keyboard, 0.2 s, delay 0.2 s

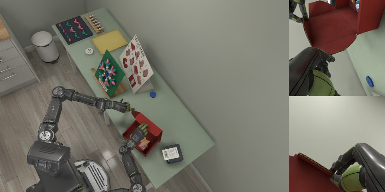R 139 1369 496, 62 31 72, 20 -95 23, 0, tips 15 39 124, 23 51 125, 4 52 124, -10 43 56, -22 42 51. L 12 1418 674, 55 50 67, -76 -1 64, 70, tips 15 12 123, 15 -104 124, 6 -43 74, -10 -40 66, -21 -39 60. Base. Camera 2444, 9 88 47, 100 -10 0

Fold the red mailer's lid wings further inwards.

R> thumb -1 1 -1 L> a2 s7 z4 index 0 -1 -1
